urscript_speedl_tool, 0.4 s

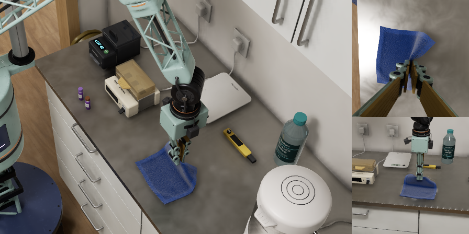R 111 1533 1085, -1 100 -1, 84 2 54, 5. Camera 2492, 5 77 63, 100 -7 0

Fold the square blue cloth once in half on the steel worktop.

speedl(in_tool([0.002, -0.120, 0.037, -0.03, 0.01, 0.00]), a=5)
rq_move(255)
